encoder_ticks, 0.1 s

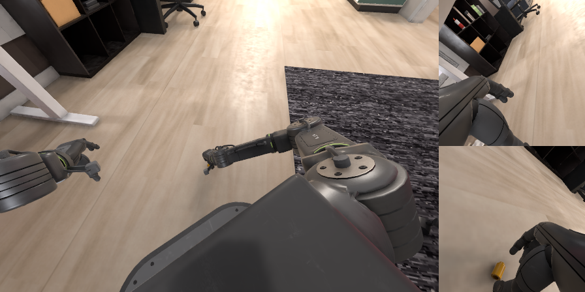R joints 41 48 -88 94 8 -45 81, 471 -212 34, -1 0 -100, 100 5 -1, 27, tips 12 12 104, 13 67 105, 5 37 63, -8 34 56, -18 33 51. L joints 108 50 -115 133 41 -66 89, 477 122 363, 17 -3 -99, -97 17 -17, 81, tips 12 8 104, 20 -86 105, 5 -87 105, -9 -34 55, -18 -33 50. Torso joints 84. Base. Head -33 55. Camera 113 -40 744, 48 -32 -82, -55 -84 0
2519,2592,1044,3115,2143,1540,2967,27,12,12,104,13,67,105,5,37,63,-8,34,56,-18,33,51,3273,2619,745,3566,2520,1302,3059,81,12,8,104,20,-86,105,5,-87,105,-9,-34,55,-18,-33,50,84,0,0,2048,1671,2669

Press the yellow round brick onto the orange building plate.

2503,2577,1047,3082,2126,1558,2975,28,12,11,104,13,67,105,6,37,62,-8,34,56,-18,33,51,3273,2619,745,3566,2520,1302,3059,81,13,8,104,20,-85,105,5,-87,105,-9,-34,55,-18,-33,50,84,0,0,2048,1671,2669
